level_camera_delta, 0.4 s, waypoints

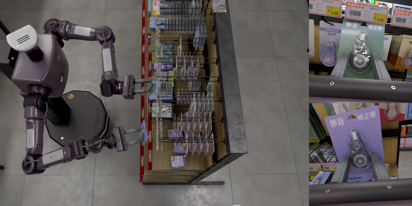R -50 1273 337, 94 18 28, 26 11 -96, 40. L -12 1206 563, 97 -23 -2, -3 -4 -100, 41. Base. Camera 2490, 2 93 37, 100 -2 0

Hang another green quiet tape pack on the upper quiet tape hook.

R500500500500500500494 L510494497500500500493 B500500500
